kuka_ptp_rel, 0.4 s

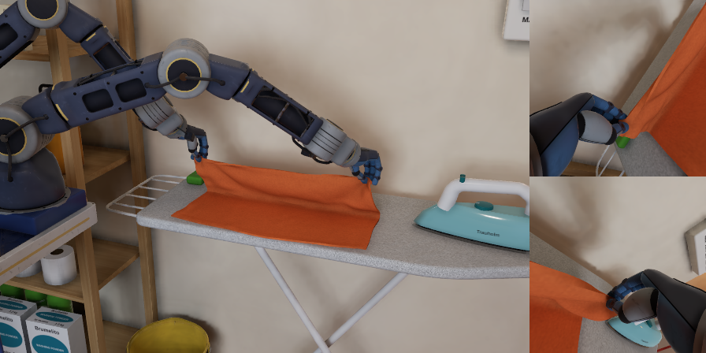R joints 70 65 8 61 79 27 -106, 607 -774 998, 31 -18 -93, 82 -44 36, 0, tips 14 38 101, 19 48 105, 8 48 106, -10 41 103. L joints -49 46 10 99 83 -38 -53, 611 -324 997, 19 -3 -98, -96 20 -19, 0, tips 14 -40 102, 19 -51 106, 5 -48 105, -10 -41 102. Torso joints 630. Camera -602 -962 1465, 88 32 -36, 35 -94 0

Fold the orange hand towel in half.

R: PTP_REL {A1 2.02, A2 -1.21, A3 -5.16, A4 3.12, A5 -6.76, A6 5.04, A7 4.53}
L: PTP_REL {A1 -2.45, A2 -0.51, A3 2.70, A4 4.69, A5 4.54, A6 -1.81, A7 2.03}
